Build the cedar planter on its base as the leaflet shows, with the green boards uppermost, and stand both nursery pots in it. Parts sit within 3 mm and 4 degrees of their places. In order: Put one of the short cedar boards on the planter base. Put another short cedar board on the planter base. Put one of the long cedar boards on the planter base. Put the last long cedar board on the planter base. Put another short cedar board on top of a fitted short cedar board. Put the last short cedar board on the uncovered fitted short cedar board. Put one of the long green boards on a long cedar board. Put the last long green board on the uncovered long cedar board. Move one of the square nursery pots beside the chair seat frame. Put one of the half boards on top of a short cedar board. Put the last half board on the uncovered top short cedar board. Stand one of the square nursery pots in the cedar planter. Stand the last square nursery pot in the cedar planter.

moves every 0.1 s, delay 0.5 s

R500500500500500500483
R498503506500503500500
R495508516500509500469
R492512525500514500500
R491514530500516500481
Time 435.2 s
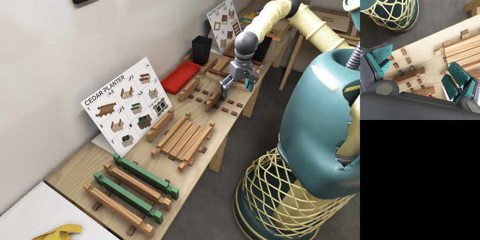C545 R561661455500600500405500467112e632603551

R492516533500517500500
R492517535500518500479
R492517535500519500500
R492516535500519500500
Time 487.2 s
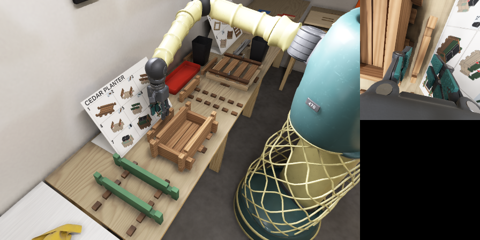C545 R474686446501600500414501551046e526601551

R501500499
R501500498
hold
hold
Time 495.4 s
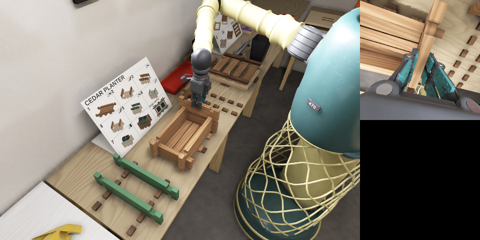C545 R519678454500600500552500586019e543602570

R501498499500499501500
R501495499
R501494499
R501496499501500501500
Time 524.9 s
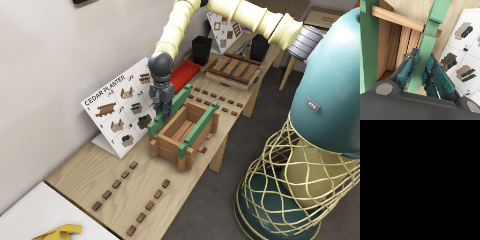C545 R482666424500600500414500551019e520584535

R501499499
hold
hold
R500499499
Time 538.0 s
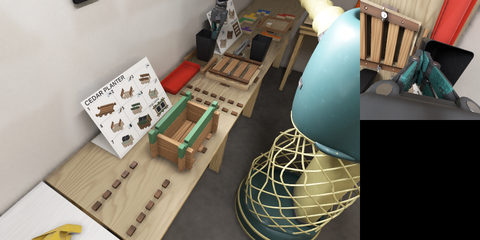C545 R551654575493600505413491549002e665593619

R504515456499501500500e471493493
R502525468
R501530482
R501529492
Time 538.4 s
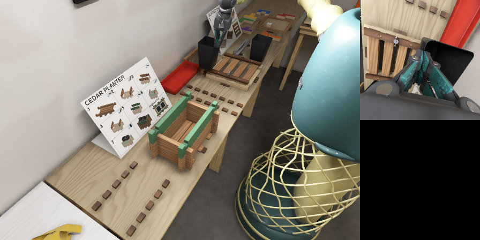C545 R553655550493600506414491550002e653587616

R501517497
R500505498
hold
hold
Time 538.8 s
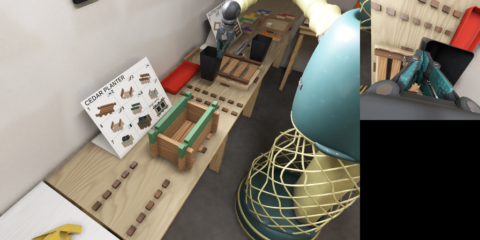C545 R554663533493600505415491551002e641585614

hold
R500501501
R500503500501500499500
R500504500
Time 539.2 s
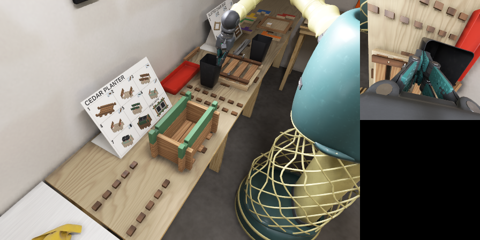C545 R554669532493600504415492552002e640587614

R500504499
R500505499
R500505499
R500504499
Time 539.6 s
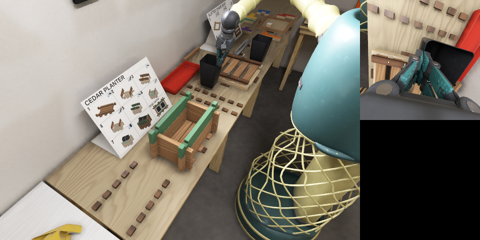C545 R554670532493600505415492551002e640587614

R500504499
R500505499
R500504500
R500499500
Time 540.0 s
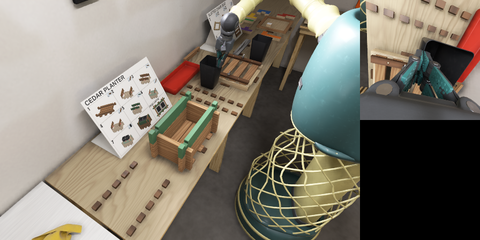C545 R554672532494600505415492551002e639587613

hold
hold
hold
hold
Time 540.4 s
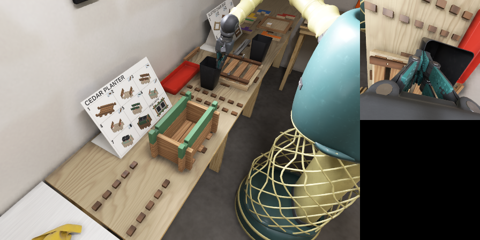C545 R555673532494600505415492551002e639588614

hold
R499499500500500500518
hold
R500499499
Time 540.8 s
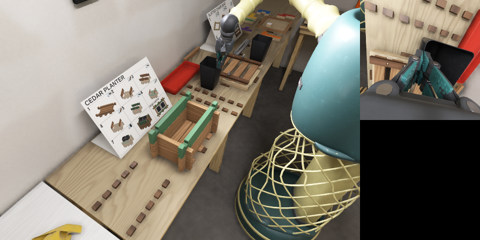C545 R554673532494600505415492551002e639588613

hold
R500495501
R500484504
R498478511500500500507
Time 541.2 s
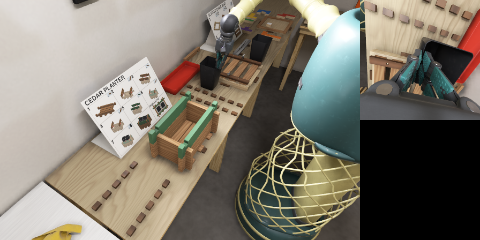C545 R554673532494600505415492551025e639588613

R496483521499501499500
R493491532
R491497540499500499500
R490500544499500498500
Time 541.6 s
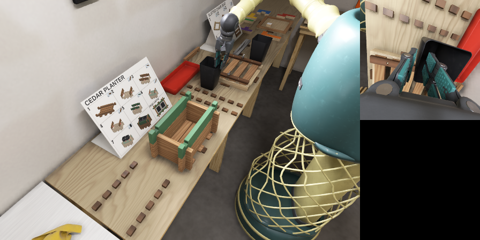C545 R554671533494600505415492551024e639587613

R491501546499501498500e519512506
R492507546499501499500e517514505
R493517542e512513504
R494527537500500499500e506513503
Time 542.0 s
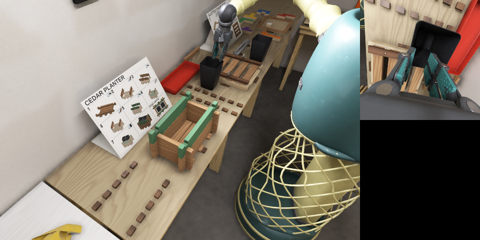C545 R551665546495600503415494552031e649588616

R493534533500500499500
R493538530500501499500
R494539528500501499500
R496537524
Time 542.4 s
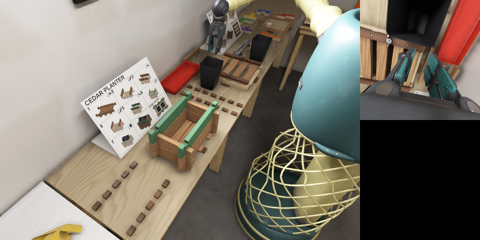C545 R548669566497600501415497553031e656593618

R497530518500500500500
R498520511
hold
R500501500
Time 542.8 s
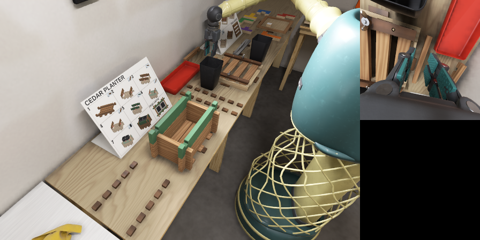C545 R545685580500600500416500554031e655598619

hold
hold
R499510499
R499521499
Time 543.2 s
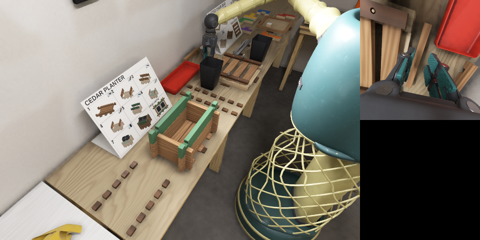C545 R544694586500600500416500554031e654601619

R500526498
R501526498
R501520499
R500514499
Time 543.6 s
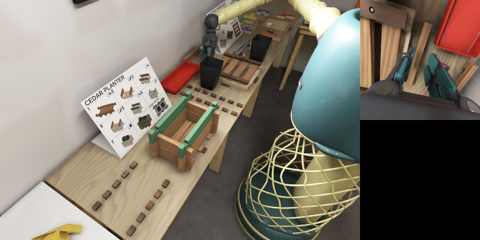C545 R544695586500600500416500554031e654601619

R500506499
hold
hold
R500499499500501500469
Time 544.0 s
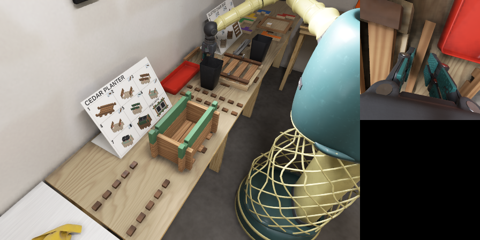C545 R544707586500600500416500554031e650604619

Re503504501
R500500500500500500500
hold
hold
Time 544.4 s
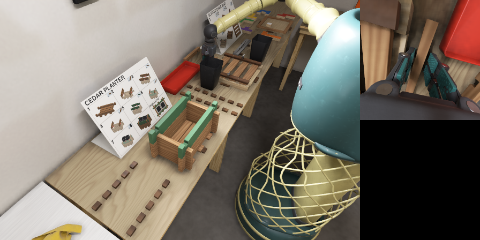C545 R544709586500600500416500554031e650604619

R500500499
hold
hold
R500485498
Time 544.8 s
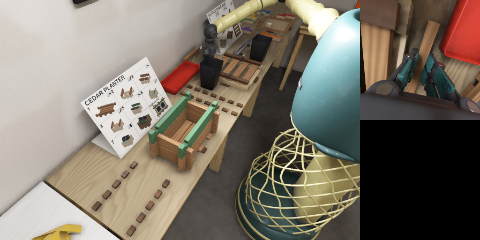C545 R544708586500600500416500554018e650605619

R500468497
R499456493500502500500
R496452488500503500500
R494450483500504499500
R494450479500505499500
R492452476500506500500
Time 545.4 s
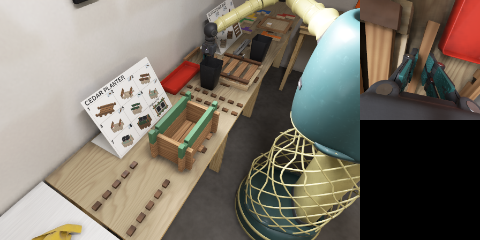C545 R544704585500600500416500554018e651605619

R489454474500506500500e487483495
R488460469500507499500e481484494
R487470464500509499500
R485481457500511500500
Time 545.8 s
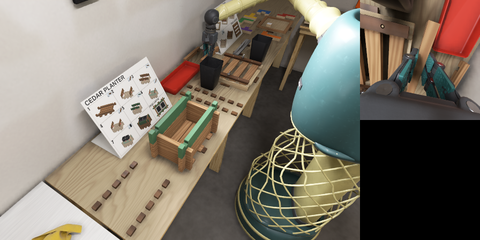C545 R542683580499600500419500558018e653598618

R483490452500512500500
R483496449500512500500
R484499449499512500500
R484498448499513500500e461489482
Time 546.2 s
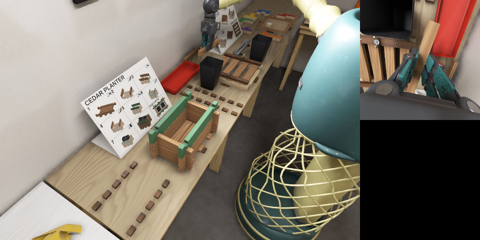C545 R538665567500600500426500567018e648591616

R483497447499513501500e460489479
R481496448500512501500e459487476
R480496449500512500500e459489475
R482498450499512500500e460488472
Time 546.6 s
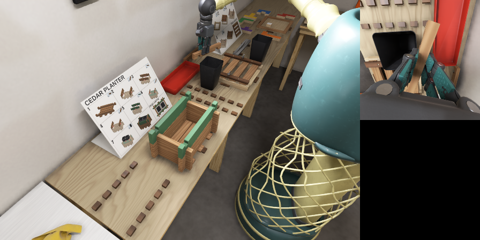C545 R530661544500600500441500581018e629581609

R483499450499512501500e463489472
R483497449500513501500e463489469
R483497448500513500500e463490466
R481498447499512500500e463492464
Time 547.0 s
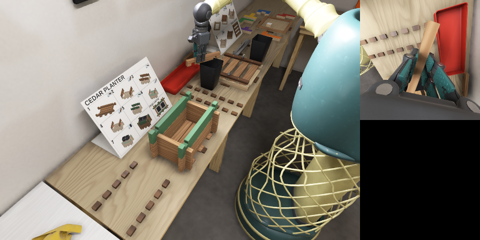C545 R522659521500600501458500591018e610575598

R481499447499512501500e464493462
R482498447500513501500e466493461
R484497448500513501500
R485497447499512500500
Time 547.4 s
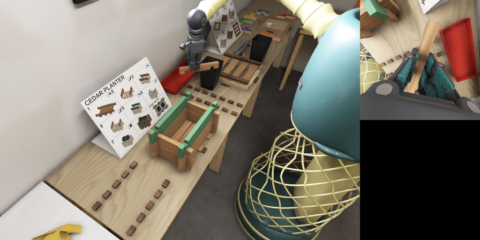C545 R515659501500600500474500597018e597572588

R485498448499512500500
R483499448500512501500
R483498447500513501500
R484497448500513500500
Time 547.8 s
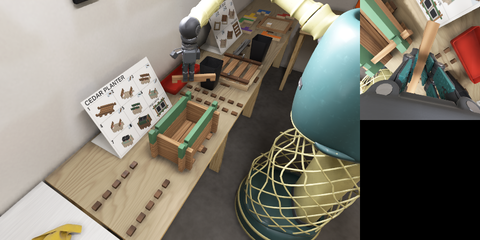C545 R507658478500600500493500600018e581568570

R484497450500512500500
R483498452499512501500
R483499452499513501500
R483498451500513501500
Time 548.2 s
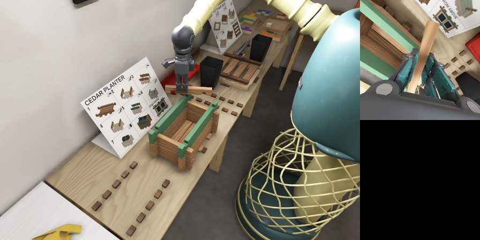C545 R500658455500600500512500599018e568565551

R482497451500512501500
R482500455500511501500
R483505463500509501500
R488514474499506501500
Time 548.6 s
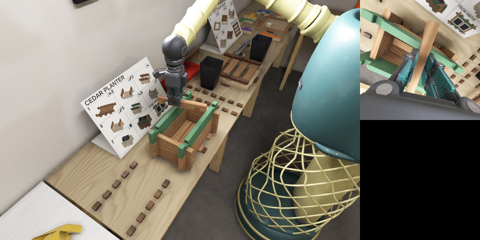C545 R492657430500600500534500594018e557565525

R494521484499504501500
R498515493
R499504499
hold
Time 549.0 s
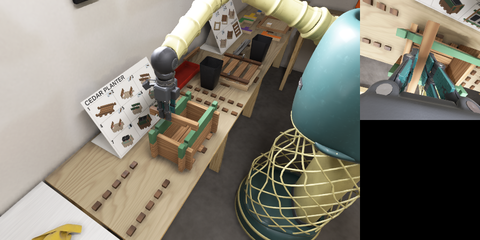C545 R484657410500600501549499587018e552568504

hold
hold
hold
hold
